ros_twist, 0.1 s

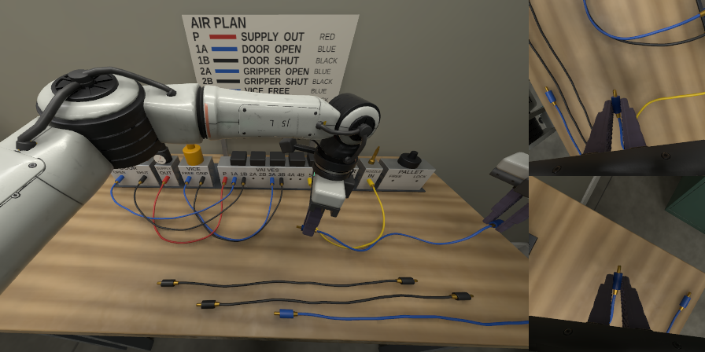R 402 -569 86, 1 -18 -98, -95 -31 5, 14. L 390 -107 90, -5 7 -100, 96 -27 -7, 14. Base. Head 0 41. Camera 154 -1 454, 75 0 -66, 0 -100 0

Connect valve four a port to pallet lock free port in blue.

right_twist: {linear: {x: 0.124, y: 0.158, z: 0.034}, angular: {x: -0.10, y: 0.10, z: 0.93}}
right_gripper: {position: 0.000}
left_twist: {linear: {x: 0.153, y: 0.025, z: 0.039}, angular: {x: -0.12, y: -0.19, z: -0.97}}
left_gripper: {position: 0.000}
cmd_vel: {linear: {x: 0.000, y: 0.000}, angular: {z: 0.00}}
head: {pan: 0.00, tilt: 0.00}
